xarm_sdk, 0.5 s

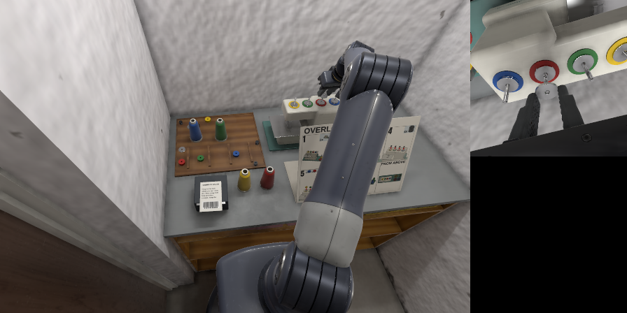R 695 -296 235, 41 1 -91, -1 100 0, 26. Base. Head -7 54. Camera 14 143 818, 58 -7 -81, -13 -99 0
arm.set_servo_cartesian([695.2, -295.7, 234.6, 179.8, 23.9, -179.4])
arm.set_gripper_position(205)
base.move(0.0, 0.0, 0.0)
head.move(-7.3, 54.0)

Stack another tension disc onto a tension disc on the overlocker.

arm.set_servo_cartesian([695.8, -295.8, 223.6, 179.9, 24.1, -179.3])
arm.set_gripper_position(2)
base.move(0.0, -0.1, 0.0)
head.move(-7.2, 53.9)
